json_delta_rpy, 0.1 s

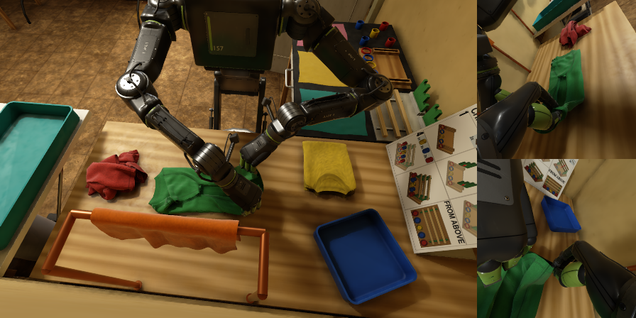R 561 97 118, 0 0 -100, 35 94 0, 0, tips 14 51 120, 20 56 126, 4 53 125, -13 49 122, -28 51 109. L 423 96 118, 0 -1 -100, -51 86 -1, 0, tips 15 -45 122, 15 -58 126, 4 -55 125, -12 -49 122, -28 -52 109. Base. Camera 830 92 812, -51 -5 -86, -10 100 0

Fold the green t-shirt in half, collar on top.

{"right": {"position": {"x": 0.4, "y": -10.4, "z": 9.2}}, "left": {"position": {"x": 0.2, "y": -10.3, "z": 7.5}, "rotation": {"roll": 0.2, "pitch": 0.2, "yaw": 0.3}}}
